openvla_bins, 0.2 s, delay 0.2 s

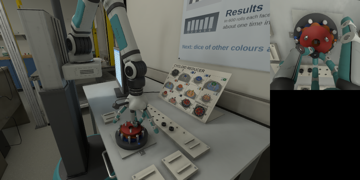R 9 153 574, 3 93 37, 37 -35 86, 19, tips 0 -16 146, 99 -32 140, 11 14 146, -10 15 146, -100 -32 140. Base. Camera 436, -3 -93 -37

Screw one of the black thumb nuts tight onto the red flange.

128 128 128 131 201 156 6 128 128 128 127 129 129 127 128 128 128 128 128 130 129 129 128 128 128
